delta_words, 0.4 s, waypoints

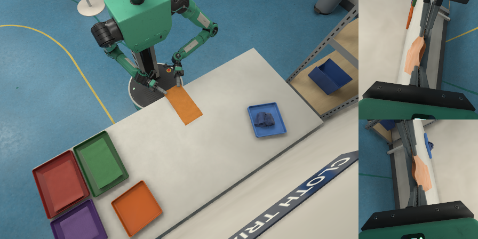R -118 1228 666, 85 24 -48, 14 -96 -23, 2. L -25 1227 725, 5 24 -97, -14 96 23, 2. Base. Camera 2015, -1 94 35, 100 1 0

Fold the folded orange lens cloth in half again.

R down 1 away 1 tipaway 0 open 2 L right 0 tipaway 0 close 1 B500500500
